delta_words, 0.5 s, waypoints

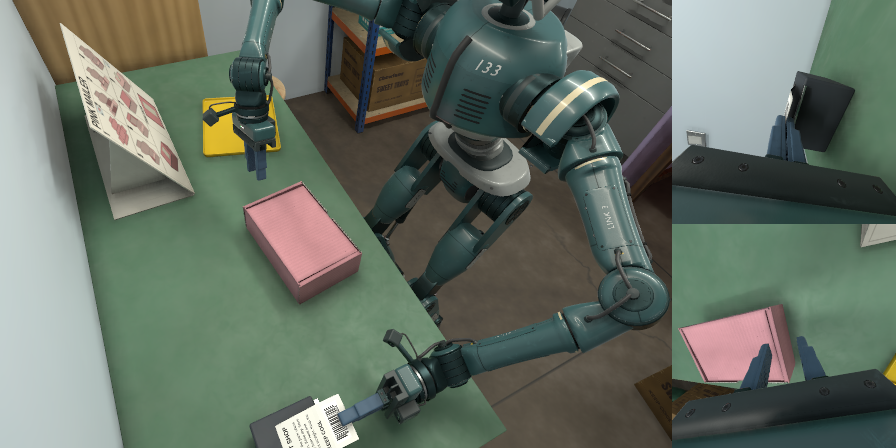R -129 684 676, 3 96 -28, -55 24 80, 36. L 69 733 174, -90 0 -44, 1 100 0, 0. Base. Camera 823, 6 79 61, 100 -7 0

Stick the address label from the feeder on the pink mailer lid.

L right 8 up 12 away 4 tipaway 0 open 1 B500500500
